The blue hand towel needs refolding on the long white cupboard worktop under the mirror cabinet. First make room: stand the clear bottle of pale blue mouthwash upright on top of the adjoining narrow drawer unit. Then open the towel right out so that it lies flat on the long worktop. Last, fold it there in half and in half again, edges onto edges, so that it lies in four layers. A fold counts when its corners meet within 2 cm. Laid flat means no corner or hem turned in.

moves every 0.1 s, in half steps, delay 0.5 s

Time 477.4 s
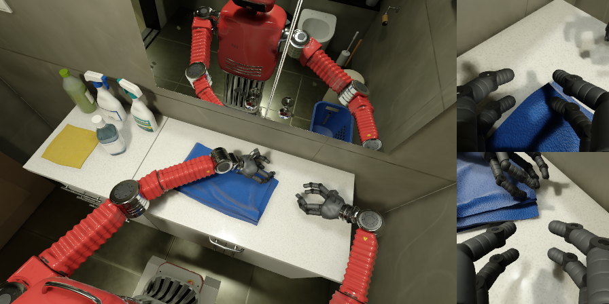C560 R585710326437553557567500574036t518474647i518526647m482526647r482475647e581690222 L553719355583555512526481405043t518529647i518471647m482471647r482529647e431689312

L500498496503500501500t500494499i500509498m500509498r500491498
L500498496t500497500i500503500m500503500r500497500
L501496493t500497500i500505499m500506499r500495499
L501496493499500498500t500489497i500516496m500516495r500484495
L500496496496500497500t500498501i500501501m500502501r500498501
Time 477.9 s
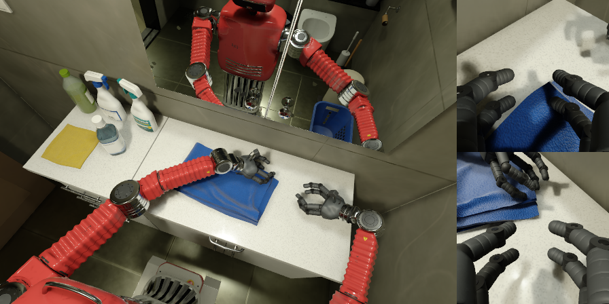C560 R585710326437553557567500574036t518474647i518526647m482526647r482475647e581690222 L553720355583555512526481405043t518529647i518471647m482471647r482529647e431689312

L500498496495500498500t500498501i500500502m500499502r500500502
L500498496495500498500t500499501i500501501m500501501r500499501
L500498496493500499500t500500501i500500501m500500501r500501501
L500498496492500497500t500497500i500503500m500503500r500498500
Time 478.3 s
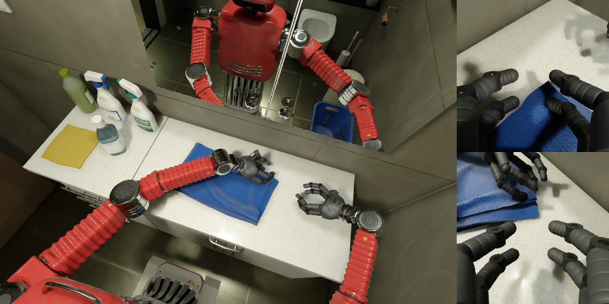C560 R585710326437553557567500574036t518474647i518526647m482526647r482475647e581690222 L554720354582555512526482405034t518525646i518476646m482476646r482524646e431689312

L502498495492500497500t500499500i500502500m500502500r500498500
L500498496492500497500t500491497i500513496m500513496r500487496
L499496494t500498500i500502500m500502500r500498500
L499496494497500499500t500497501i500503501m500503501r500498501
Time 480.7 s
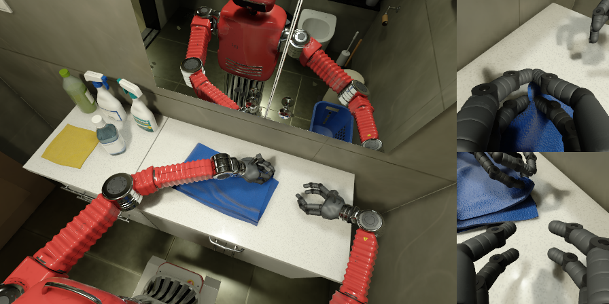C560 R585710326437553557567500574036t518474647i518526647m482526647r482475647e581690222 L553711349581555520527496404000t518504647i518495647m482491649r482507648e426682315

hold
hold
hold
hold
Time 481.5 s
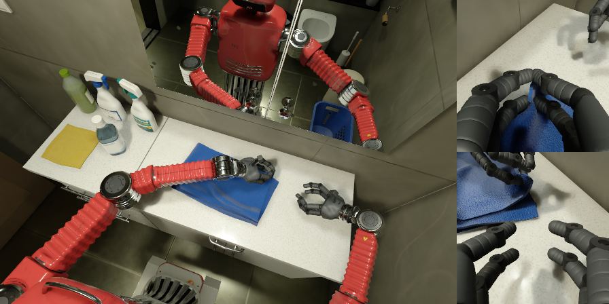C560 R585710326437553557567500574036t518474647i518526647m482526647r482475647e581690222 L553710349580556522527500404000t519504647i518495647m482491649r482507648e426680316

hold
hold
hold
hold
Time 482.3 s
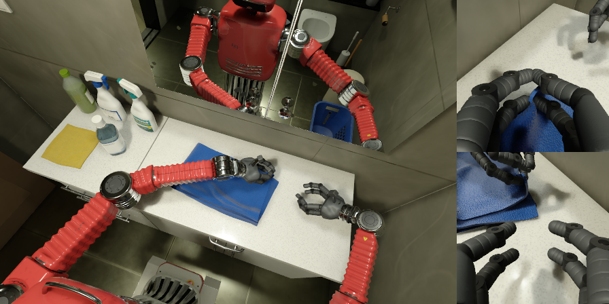C560 R585710326437553557567500574036t518474647i518526647m482526647r482475647e581690222 L553710349580556522527500404000t519504647i518495647m482491648r482507648e426680316

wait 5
Lr500460472
hold
hold
hold
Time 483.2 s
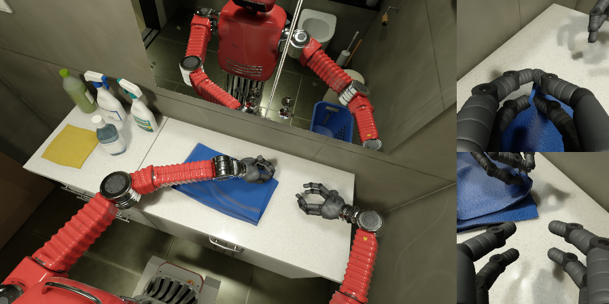C560 R585710326437553557567500574036t518474647i518526647m482526647r482475647e581690222 L553710349580556522527500404000t518504647i518495647m482491648r482508648e426680316

hold
hold
hold
hold
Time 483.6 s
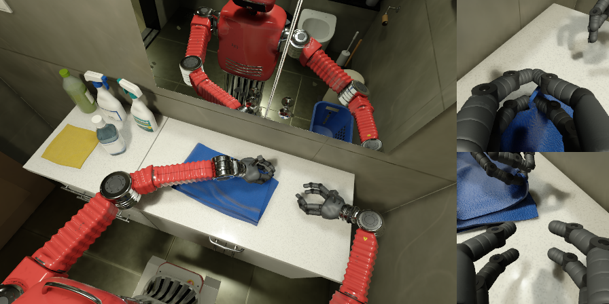C560 R585710326437553557567500574036t518474647i518526647m482526647r482475647e581690222 L553710349580556522527500404000t519504647i518495647m482491648r482508648e426680316

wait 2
L495488496
L493478490
L486462487
L484450481
L483444480
L486448478
L499460480
L512480485
L522502491
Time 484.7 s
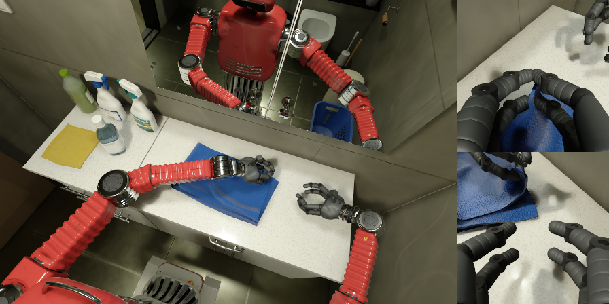C560 R585710326437553557567500574036t518474647i518526647m482526647r482475647e581690222 L551706348580556522527500404000t518504647i518495647m482491648r482508648e424678317

L524518499
L522532504
L522540509
L521542510
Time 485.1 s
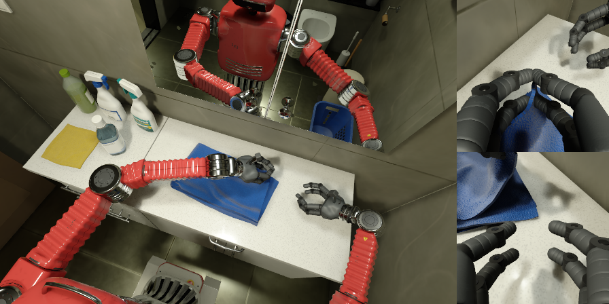C560 R585710326437553557567500574036t518474647i518526647m482526647r482475647e581690222 L549696344580556522527500404000t519504647i518495647m482491648r482508648e421673318

L516540510
L514540509
L512538505
L511532503
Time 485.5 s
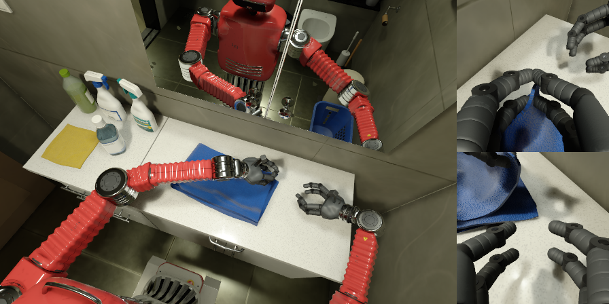C560 R585710326437553557567500574036t518474647i518526647m482526647r482475647e581690222 L554700343580556522527500404000t519504647i518495647m482491648r482508648e426674316

L507526501
L504514500
L500506500
L500500500
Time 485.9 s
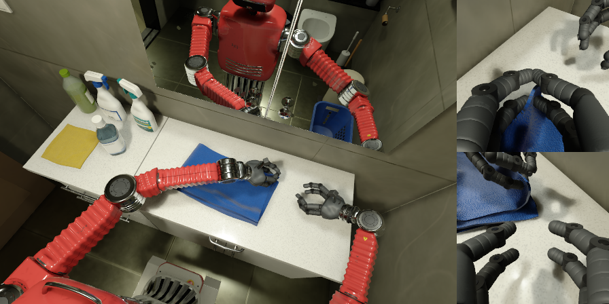C560 R585710326437553557567500574036t518474647i518526647m482526647r482475647e581690222 L558709346580556522527500404000t518504647i518495647m482491648r482508648e431680312

hold
hold
hold
hold
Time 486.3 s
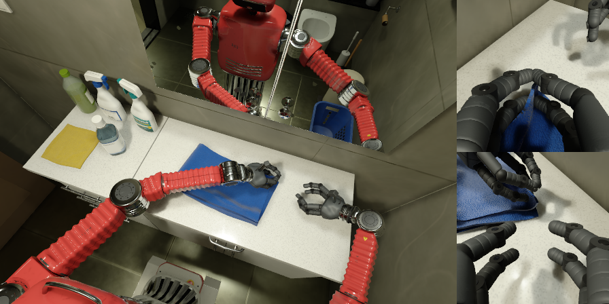C560 R585710326437553557567500574036t518474647i518526647m482526647r482475647e581690222 L560715347580556522527500404000t519504647i518495647m482491648r482508648e433683311

hold
hold
hold
hold
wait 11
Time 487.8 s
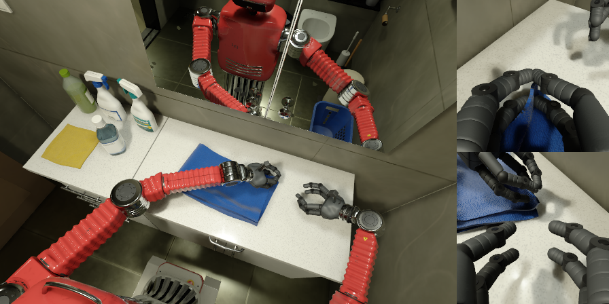C560 R585710326437553557567500574036t518474647i518526647m482526647r482475647e581690222 L560716347580556522527500404000t518504647i518495647m482491648r482508648e434683310

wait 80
L502500499
L504504503
L505506504
L503506505497500499500m500541472
L499502503t500481489i500529482m500532481r500469481
L495498503496500500500t500491495i500514493m500518492r500484492
L494496501495500498500t500503499i500499499m500502498r500499498
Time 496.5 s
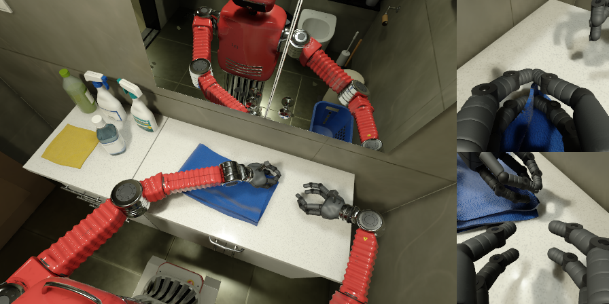C560 R585710326437553557567500574036t518474647i518526647m482526647r482475647e581690222 L560716347580556522527500404000t519504647i518495647m482491648r482508648e434684310

L494496501t500501499i500500499m500504498r500497498
L493498499496500497500t500503500i500497499m500500498r500499498
L493496499495500498500t500501500i500499499m500502498r500498498
L494498501495500498500t500504500i500496500m500498498r500502498
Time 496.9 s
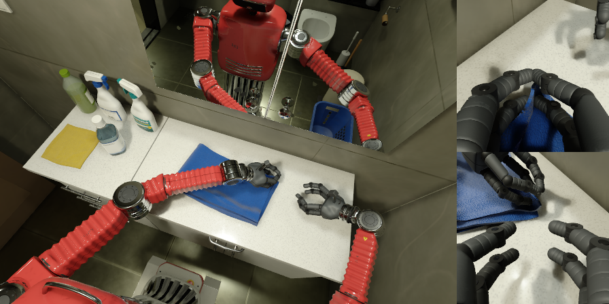C560 R585710326437553557567500574036t518474647i518526647m482526647r482475647e581690222 L560718348580556521527498404000t518504647i518495648m482491648r482508648e435685309

L494496501496500500500t500501500i500499500m500500499r500500499
L494498501496500500500t500504500i500496500m500497499r500503499
L494496501495500498500t500502500i500498500m500498500r500502500
L494498501t500505500i500495500m500495501r500505501
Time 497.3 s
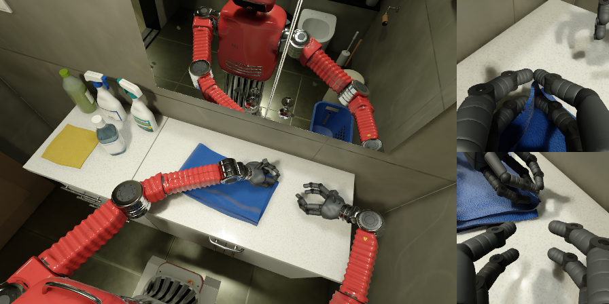C560 R585710326437553557567500574036t518474647i518526647m482526647r482475647e581690222 L559718348581556519527495404000t518508647i518492647m482491647r482509647e434685310

L495498503497500499500t500502500i500498500m500498501r500502501
L496498502t500504500i500495500m500496501r500504501
L496498502497500499500t500501500i500498500m500499500r500501500
L495498503t500504500i500495500m500495500r500505500
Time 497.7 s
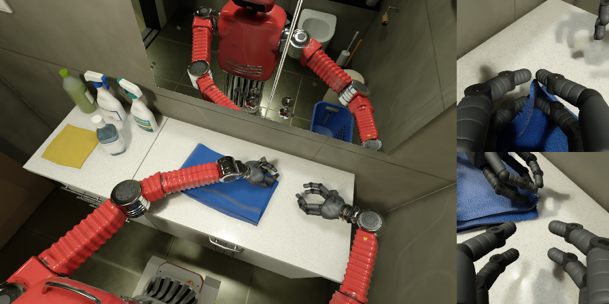C560 R585710326437553557567500574036t518474647i518526647m482526647r482475647e581690222 L558718349581556517527491404006t518511647i518490647m482489646r482511646e433686311

L495500503t500501500i500499500m500499500r500501500
L496498500499500498500t500504500i500496500m500496500r500504500
L496500500497500499500t500501500i500499500m500499500r500501500
L495502503t500504500i500496500m500495500r500505500
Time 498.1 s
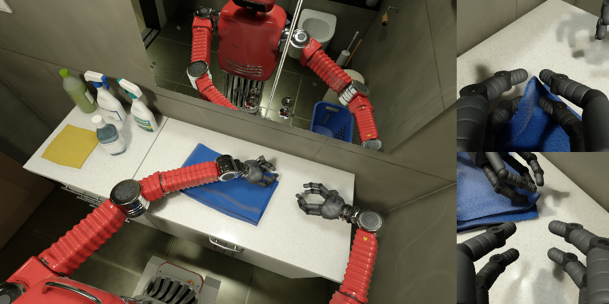C560 R585710326437553557567500574036t518474647i518526647m482526647r482475647e581690222 L557718350581556516527489404014t518515647i518486647m482486647r482514647e432687311

L496504502t500506500i500493500m500493500r500507500
L497504499t500510500i500490500m500490500r500510500
L499502498502500499500t500511500i500489500m500489500r500511500
Lt500511500i500488500m500488500r500512500
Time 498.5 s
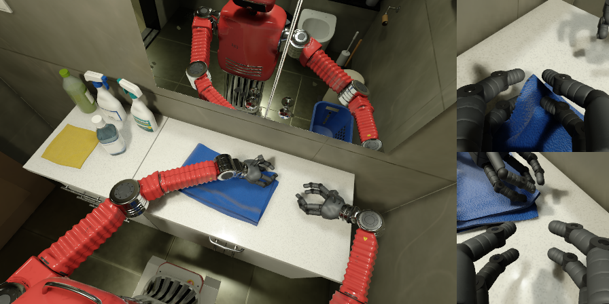C560 R585710326437553557567500574036t518474647i518526647m482526647r482475647e581690222 L556718350582555515527487404020t518518647i518482647m482482647r482517647e431687312

Lt500508500r500509500
hold
hold
Lt500499500i500500499m500501500r500500499
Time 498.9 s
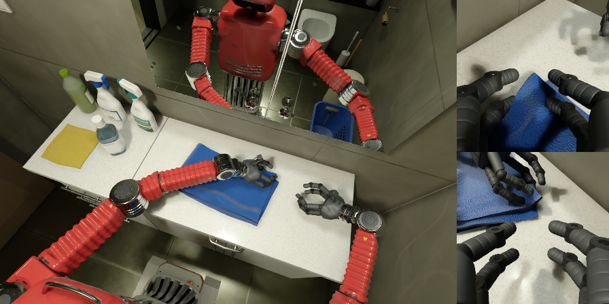C560 R585710326437553557567500574036t518474647i518526647m482526647r482475647e581690222 L556720351582556515527487405036t518526647i518475647m482474647r482525647e431688312

Lt500498500i500502500m500502500r500498500
L500498496t500497500i500504500m500504500r500496500
L501498493t500491498i500512498m500512498r500488498
Lt500497500i500502500m500502500r500498500
L500496496t500497500i500502500m500503500r500497500
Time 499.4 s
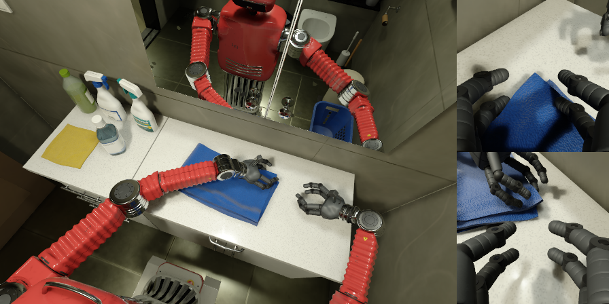C560 R585710326437553557567500574036t518474647i518526647m482526647r482475647e581690222 L556720351582555515526487404055t518536647i518465647m482465647r482535647e431688312

L499496494497500499500t500497500i500504500m500504500r500496500
L501496493t500491498i500513497m500513497r500487497
L501498493496500500500t500498500i500501500m500502500r500499500
L502498495496500500500t500498501i500501501m500501501r500499501
L500496496496500497500t500498500i500502500m500502500r500498500
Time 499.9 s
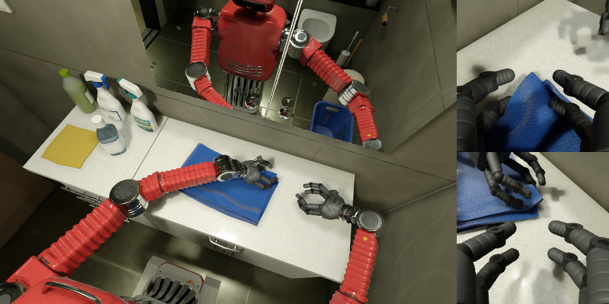C560 R585710326437553557567500574036t518474647i518526647m482526647r482475647e581690222 L556720350582555515526487404040t518529646i518473645m482472646r482528645e431688312

L500496496496500497500t500491498i500513497m500513497r500488497
L499496494495500498500t500498500i500500501m500501500r500500501
L501498493495500498500t500498501i500500502m500501501r500500502
L502498495495500498500t500500501i500499501m500500501r500500501
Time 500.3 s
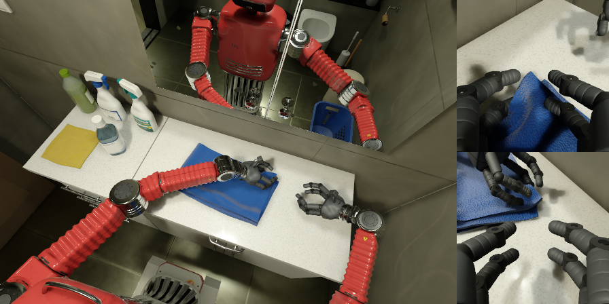C560 R585710326437553557567500574036t518474647i518526647m482526647r482475647e581690222 L556720349582555514526485405029t518524645i518479645m482479645r482521645e431689312

L501496497493500499500t500492497i500512496m500513496r500488496
L500496496492500497500t500499500i500502500m500501500r500499500
L500496496492500497500t500497501i500502501m500502501r500498501
Li500500503m500499503r500500503
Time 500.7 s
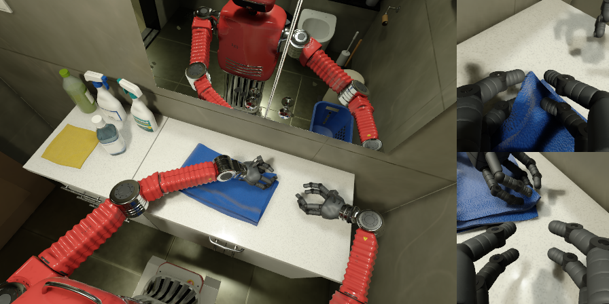C560 R585710326437553557567500574036t518474647i518526647m482526647r482475647e581690222 L556720348583555512526481405019t518519645i518484644m482484645r482517644e431689312

L500498496497500499500t500497501m500502501r500498501
L501496493t500495500i500504500m500504500r500496500
Lt500495500i500506500m500506500r500495500
L500496496t500495500i500506500r500495500
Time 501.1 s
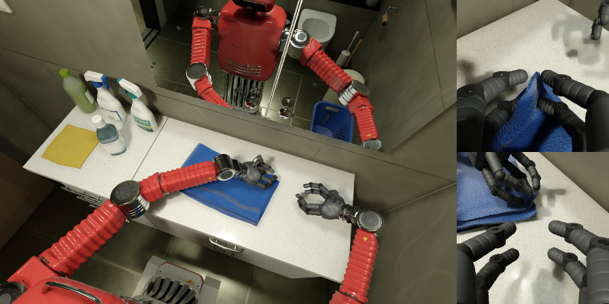C560 R585710326437553557567500574036t518474647i518526647m482526647r482475647e581690222 L557720348583554509526476406012t518515645i518487644m482488644r482513644e431690311

L500498496497500499500t500495500i500505500m500505500r500495500
Lt500495500i500506500m500506500r500494500
L501496497t500495500i500506500m500507499r500494499
Lt500495500i500506500m500508499r500492499
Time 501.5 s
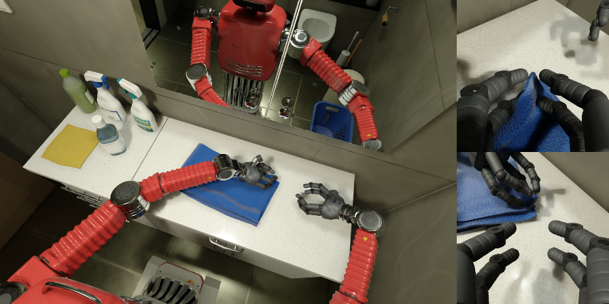C560 R585710326437553557567500574036t518474647i518526647m482526647r482475647e581690222 L557720347584554508526474407012t518514647i518487647m482486647r482514647e431690311

Lt500494499i500506499m500504498r500491498
L498494496503500501500t500491496i500513494m500514494r500486494
L497488495507500501500t500482490i500528484m500529484r500472484
L495474494515500503500t500474484i500539473m500541474r500462474
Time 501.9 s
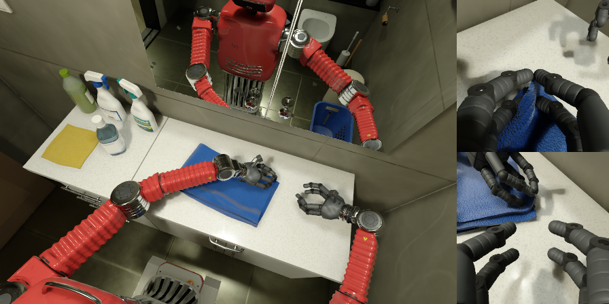C560 R585710326437553557567500574036t518474647i518526647m482526647r482475647e581690222 L557720347584554507526472407000t518507647i518493647m482489648r482510648e431690311

L493464490524500508500t500473482i500540471m500542472r500461472
L493454486530500509500t500474483r500461473
L493456486529500508500
L494466492521500505500m500540473
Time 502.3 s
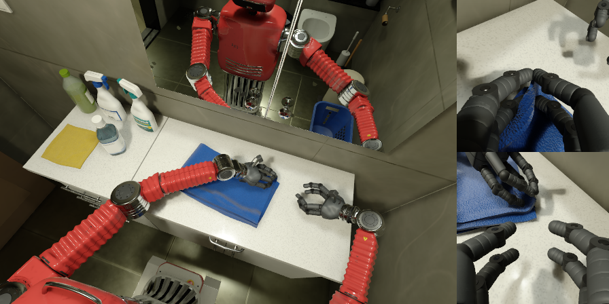C560 R585710326437553557567500574036t518474647i518526647m482526647r482475647e581690222 L557720346584554507526473407000t518505648i518494649m482489649r482508649e431690311

L495482496511500503500
L498490496505500502500
hold
hold
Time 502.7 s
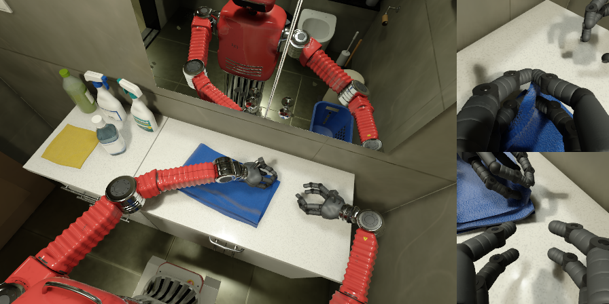C560 R585710326437553557567500574036t518474647i518526647m482526647r482475647e581690222 L556715345582555514526486405000t518504647i518495648m482491648r482507648e428684314

hold
hold
hold
hold
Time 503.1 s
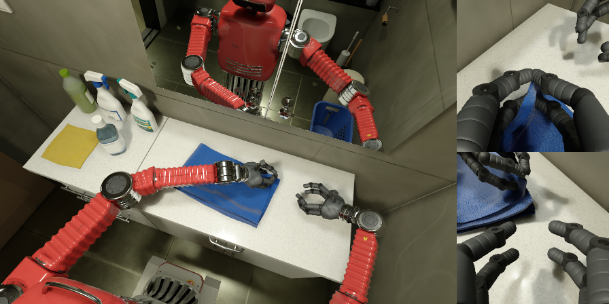C560 R585710326437553557567500574036t518474647i518526647m482526647r482475647e581690222 L555709344580556522527499404000t518504647i518494648m482491648r482507648e427679315

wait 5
L495492496
L491484491
L485472488
L478464484
L475458482
L472456481
R498496501 L473456478
